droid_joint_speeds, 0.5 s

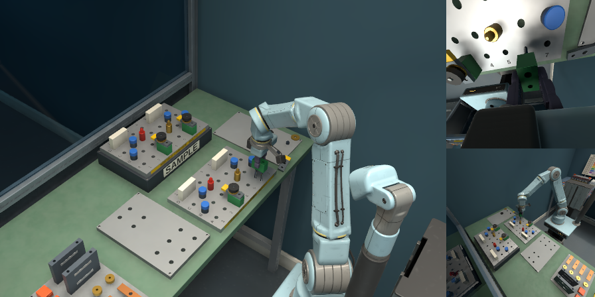R joints 51 22 23 109 -26 60 -40, 440 -248 959, 1 1 -100, 0 -100 -1, 25. Torso joints 448. Base. Camera -135 823 2070, 42 -63 -66, -81 -58 4

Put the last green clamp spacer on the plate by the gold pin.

[-0.03, 0.09, -0.03, 0.08, 0.01, -0.20, 0.11, 0.79, 0.000, 0.000, 0.000, 0.000]
